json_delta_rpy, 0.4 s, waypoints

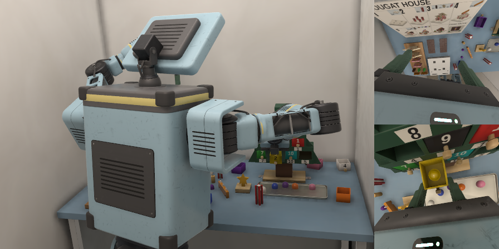R 541 -187 125, 45 16 -88, 33 -94 -1, 49. L 480 297 415, 0 0 -100, 0 -100 0, 110. Base. Camera -937 -794 765, 78 55 -28, 55 -83 -8

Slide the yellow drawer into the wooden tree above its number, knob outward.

{"right": {"position": {"x": 8.7, "y": 2.8, "z": -0.9}, "rotation": {"roll": 0.1, "pitch": 0.0, "yaw": 0.0}, "grip": 0.39}, "left": {"position": {"x": -0.1, "y": -0.1, "z": -0.1}}, "base": {"forward": 0.1, "left": 0.0, "turn_left": 0.0}}
